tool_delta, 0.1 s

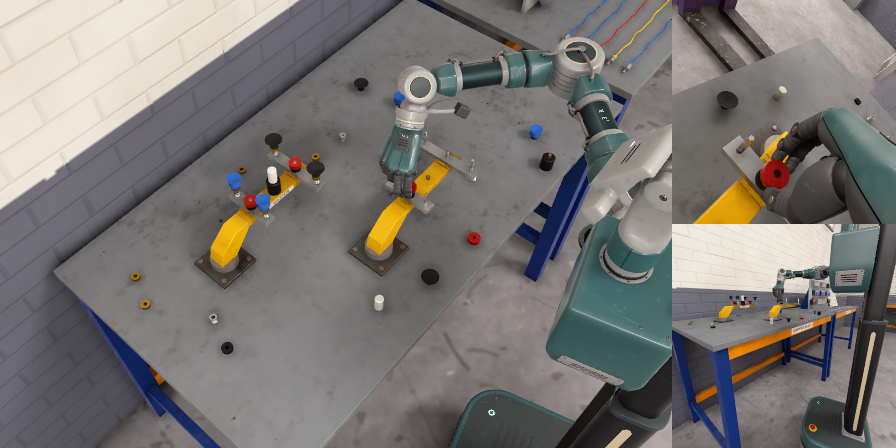R 138 1155 920, 7 100 -1, -37 1 -93, 22, tips 16 27 124, 23 65 125, 6 62 124, -10 43 57, -22 41 51. Base. Camera 2155, -1 82 58, 100 2 0

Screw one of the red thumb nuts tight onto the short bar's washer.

R500500502500500500485t501508498i499495499m500499500r500500500l500500500 B500500500
